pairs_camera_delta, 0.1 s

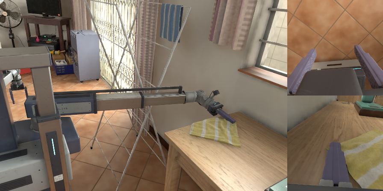R 461 132 1099, 54 54 -65, -83 20 -52, 0. L -910 42 1572, -5 90 43, 88 -16 45, 80. Camera 1343, 5 -90 -43

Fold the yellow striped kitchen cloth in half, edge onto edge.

R: position x=+3 y=+2 z=+1 rotation rx=+0.1 ry=-0.3 rz=+0.0 | L: position x=+0 y=+0 z=+0
